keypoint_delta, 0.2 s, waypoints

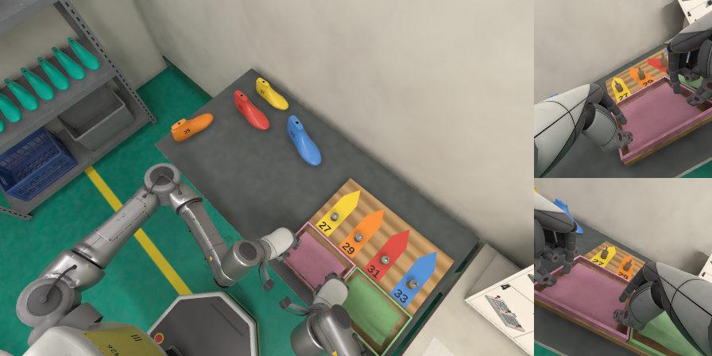R 104 910 54, -5 98 20, 72 -10 68, 7, tips 16 34 134, 17 68 135, 7 47 81, -11 43 71. L 10 911 150, 19 98 -6, -73 10 -68, 7, tips 16 -34 134, 17 -67 135, 7 -47 80, -11 -43 71. Base. Camera 978, -7 91 40, 100 7 0

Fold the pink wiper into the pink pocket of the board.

R502487501496500496503499502t500501500i500500500m500500499r500500499 L501487501497500497504499503t500500500i500499500m500500500r500500500 B500500500
